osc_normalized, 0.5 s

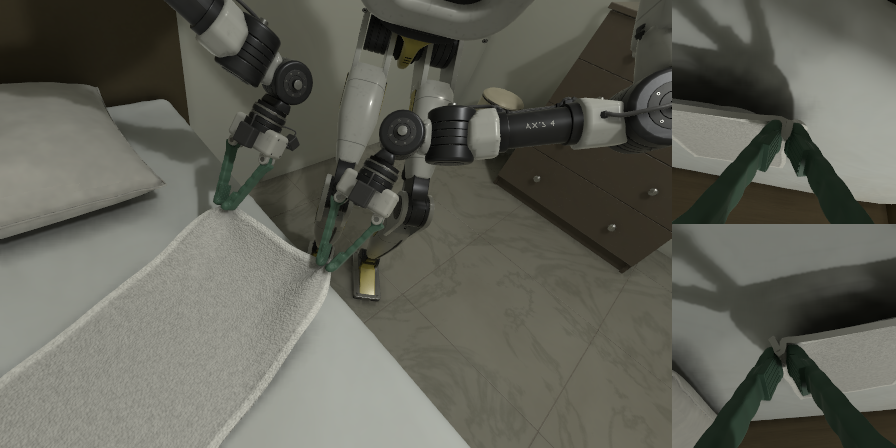R 352 -333 90, 51 -30 -81, 50 86 0, 4. L 449 -124 89, 56 -31 -77, 47 89 -1, 3. Camera 819 -174 562, -70 9 -71, -8 98 20

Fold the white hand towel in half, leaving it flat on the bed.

[-0.407, 0.266, 0.367, 0.045, 0.120, 0.020, 1.00, -0.366, 0.249, 0.364, 0.055, 0.118, -0.027, 1.00]
